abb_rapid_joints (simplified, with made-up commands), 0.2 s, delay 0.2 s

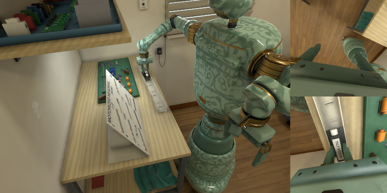R joints 97 101 -114 114 104 -82 -45, 291 -514 57, -1 1 -100, 99 -13 -1, 25. L joints 107 91 -84 133 146 -127 88, 310 384 247, 0 0 -100, 0 -100 0, 110. Torso joints 345. Base. Camera 691 605 735, -26 -75 -61, -93 37 -6
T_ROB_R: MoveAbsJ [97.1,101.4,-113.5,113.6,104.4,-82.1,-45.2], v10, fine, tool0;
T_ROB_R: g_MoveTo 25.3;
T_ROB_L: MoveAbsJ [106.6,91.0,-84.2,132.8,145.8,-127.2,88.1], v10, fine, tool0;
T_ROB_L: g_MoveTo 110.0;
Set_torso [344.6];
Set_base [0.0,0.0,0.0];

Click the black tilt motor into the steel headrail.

T_ROB_R: MoveAbsJ [95.4,99.7,-116.2,112.0,101.6,-76.7,-46.5], v100, fine, tool0;
T_ROB_R: g_MoveTo 0.0;
